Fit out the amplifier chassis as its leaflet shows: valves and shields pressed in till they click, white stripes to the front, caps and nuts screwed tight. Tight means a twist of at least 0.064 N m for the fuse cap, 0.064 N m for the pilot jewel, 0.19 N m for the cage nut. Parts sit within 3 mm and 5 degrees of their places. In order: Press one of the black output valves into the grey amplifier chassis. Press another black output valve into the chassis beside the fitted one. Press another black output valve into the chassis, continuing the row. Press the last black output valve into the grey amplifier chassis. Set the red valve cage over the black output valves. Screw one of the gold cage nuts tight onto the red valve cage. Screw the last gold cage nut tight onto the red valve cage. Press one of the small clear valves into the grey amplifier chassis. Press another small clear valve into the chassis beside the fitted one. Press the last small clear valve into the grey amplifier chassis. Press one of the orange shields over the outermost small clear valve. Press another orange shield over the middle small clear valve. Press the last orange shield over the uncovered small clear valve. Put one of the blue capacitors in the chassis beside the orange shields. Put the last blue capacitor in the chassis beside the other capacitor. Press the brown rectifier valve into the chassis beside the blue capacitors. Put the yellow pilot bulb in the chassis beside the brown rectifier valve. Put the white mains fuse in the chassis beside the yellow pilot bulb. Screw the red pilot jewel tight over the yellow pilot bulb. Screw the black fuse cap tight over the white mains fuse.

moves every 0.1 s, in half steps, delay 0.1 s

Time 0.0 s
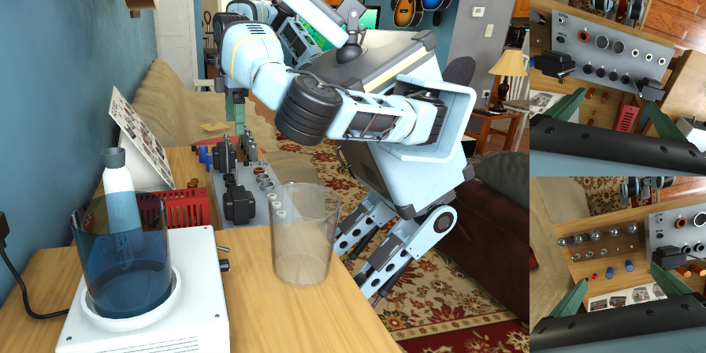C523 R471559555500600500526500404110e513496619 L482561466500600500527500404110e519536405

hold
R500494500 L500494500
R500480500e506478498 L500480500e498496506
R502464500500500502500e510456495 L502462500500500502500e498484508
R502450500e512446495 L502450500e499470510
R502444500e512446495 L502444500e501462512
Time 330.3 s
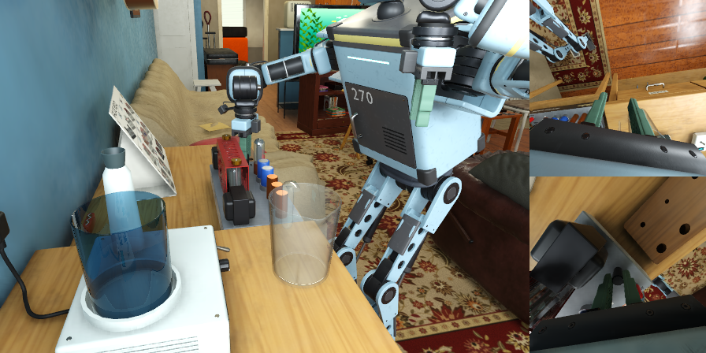C523 R486601519500600500541500591019e488551596 L570542410500600500485500401038e636517384

R502498498500608498500
R500498498500602498500
R500498496500564500500
R500498496500524500500
hold
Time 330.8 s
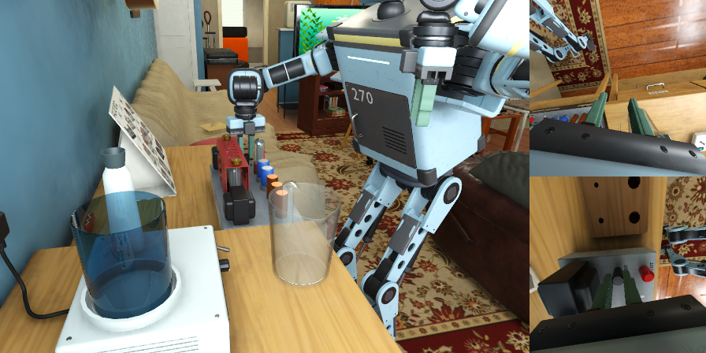C523 R486601519500600501594500535019e490556595 L571542410500600500485500401038e636517384

hold
R500498496498498500514
R500498496498498500508
hold
hold
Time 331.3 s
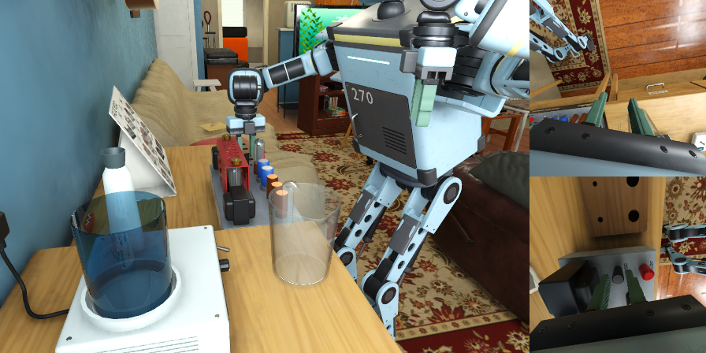C523 R486601519500600500594500534027e490556595 L571542410500600500485500401038e636517384

R500500500500492500500
R500500500500452500500e496486502
R500500500500408500500
R498498502500386500500
R500500502500382500500
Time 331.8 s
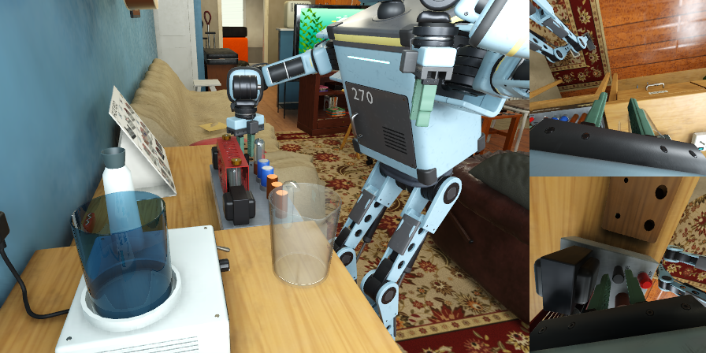C523 R486601519500600500569500573027e489553595 L571542410500600500485500401038e636517384

R500500500500382500500
R500500498500382500500
R500500498500382500500
R500500500500382500500e494480502
R500500502500382500500
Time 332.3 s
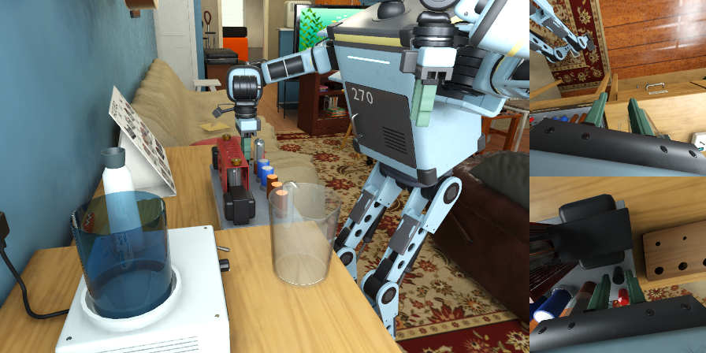C523 R486601519500600500466500594027e488550595 L571542410500600500485500401038e636517384

R500500500500382500500
R500500500500382500500
R500500500500382498500
R500500500500382498500
R500500500498382500500e496482502
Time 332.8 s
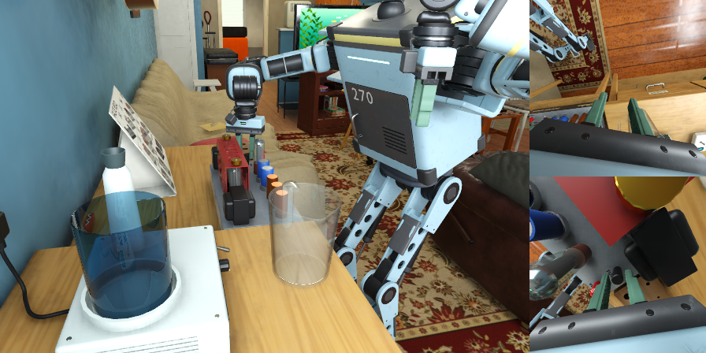C523 R486601519500600501401500512027e487546596 L571542410500600500485500401038e636517384

R500500500498382500500
R500498500500382500500
R500500500500382500500
R500500500500382500500
R500500502500382500500
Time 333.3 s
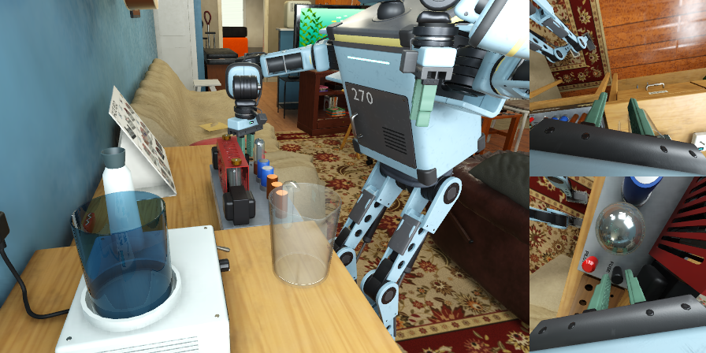C523 R486601519500600500444500417027e486542596 L571542410500600500485500401038e636517384

R500500502500382500500
R500500500500382500500e498484500
R500498500500382500500
R500498500500382500500
R500502500500382500500
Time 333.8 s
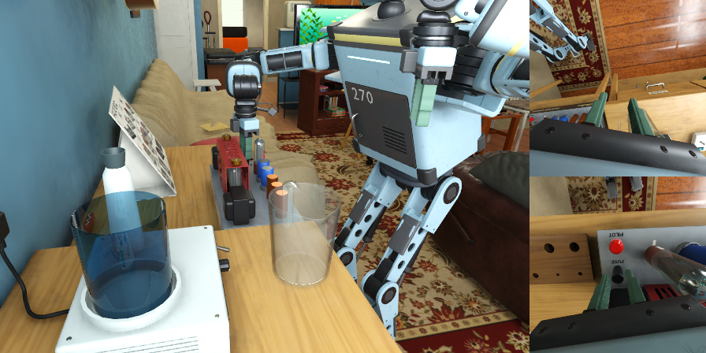C523 R486601519500600500549500413027e486539596 L571542410500600500485500401038e637517384

R500500500500380500500
R500500500500390500500
R500500500500432500500
R500500500500476500500
hold
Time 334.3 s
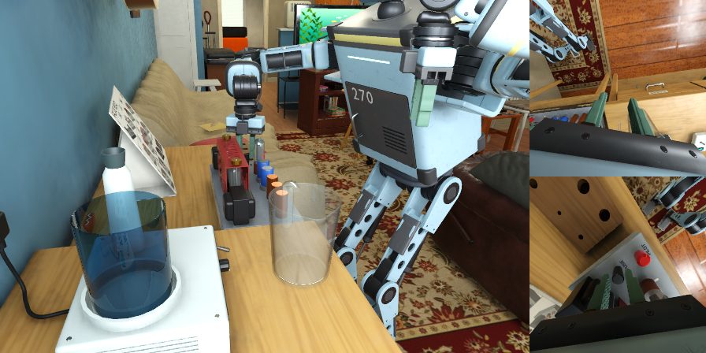C523 R486601519500600500598500480027e485538596 L571542410500600500485500401038e637517384

R500500500500500500500
hold
R500500500500500500487
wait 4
R500500500500500500493
R500500500502500500504
hold
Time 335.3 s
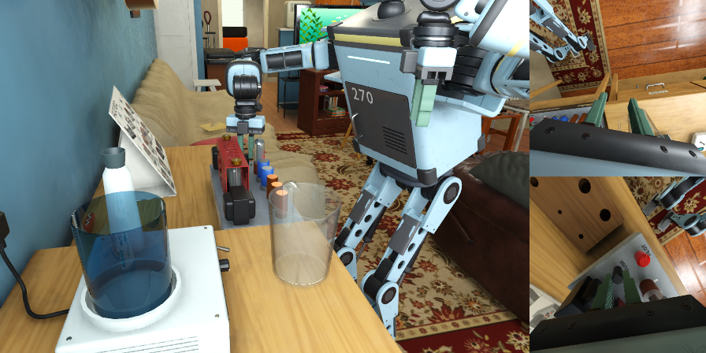C523 R486601519500600500598500480019e485538596 L571542410500600500485500401038e637517384

R500500500500500500500
hold
hold
R500500500500546500500e498496500
R500500498500592500500
R500500498500608500500
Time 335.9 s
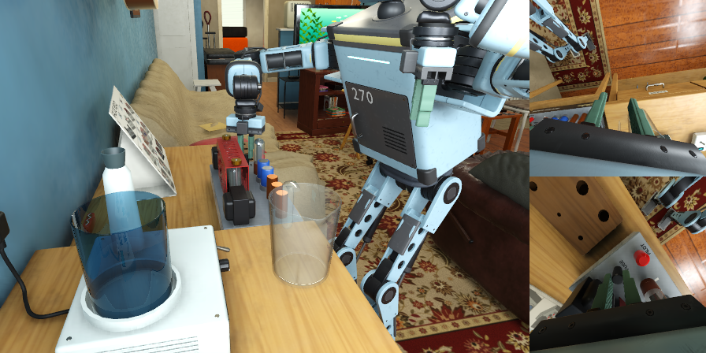C523 R486601519500600500595500468019e485537595 L571542410500600500485500401038e636517384

R500500498500608500500
R500500498498610500500
R500500498498610500500
R500500498500610500500
R500500498500610500500e502504500
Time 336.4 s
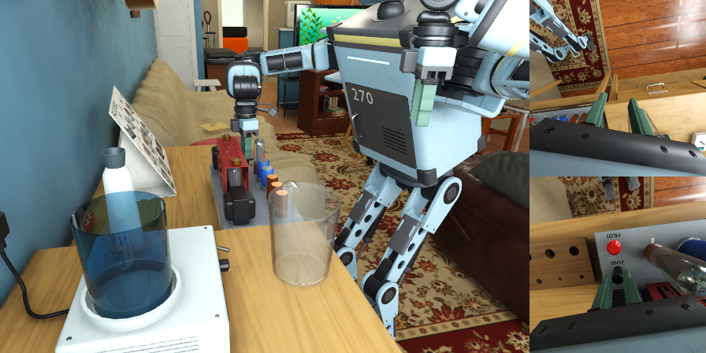C523 R486601519500600500523500403019e485540596 L571542410500600500485500401038e636517384

R500500498500608500500
R500500498500608500500
R500500498500610500500
R500500498500610502500
R500500498500612502500
